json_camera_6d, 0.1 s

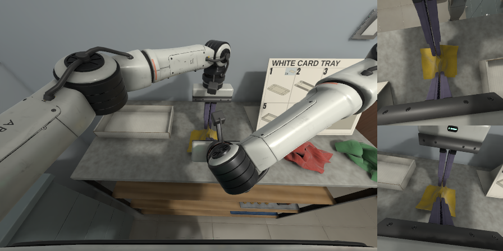R 76 57 470, 2 -5 100, 100 2 -2, 3. L 77 -1 525, 0 77 64, -100 -1 2, 4. Base. Head 0 49. Camera 1352, 0 -66 -75
{"right": {"position": [0.076, 0.057, 0.470], "rotation": [0.018, -0.999, -0.049, 1.000, 0.019, -0.019], "gripper": 0.003}, "left": {"position": [0.077, -0.001, 0.525], "rotation": [-0.025, 0.639, -0.769, -1.000, -0.015, 0.020], "gripper": 0.004}, "base": [0.000, 0.000, 0.000], "head": [0.000, 0.848]}

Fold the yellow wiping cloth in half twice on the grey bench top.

{"right": {"position": [0.077, 0.044, 0.457], "rotation": [0.018, -0.999, -0.048, 1.000, 0.019, -0.018], "gripper": 0.000}, "left": {"position": [0.079, -0.015, 0.512], "rotation": [-0.024, 0.639, -0.769, -1.000, -0.015, 0.020], "gripper": 0.000}, "base": [0.000, 0.000, 0.000], "head": [0.003, 0.847]}
